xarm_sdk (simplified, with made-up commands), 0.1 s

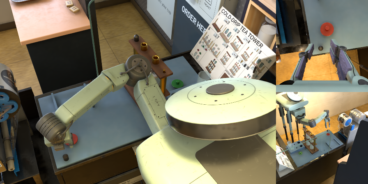R 565 291 118, 36 -12 -93, -31 -95 0, 46. Base. Camera -127 382 1111, 57 -35 -74, -53 -85 0
arm.set_servo_cartesian([565.3, 290.7, 118.0, 179.9, -22.1, -17.9])
arm.set_gripper_position(326)
base.move(0.0, 0.0, 0.0)

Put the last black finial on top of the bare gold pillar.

arm.set_servo_cartesian([562.3, 297.3, 85.0, 180.2, -21.9, -17.9])
base.move(0.0, -0.1, 0.0)
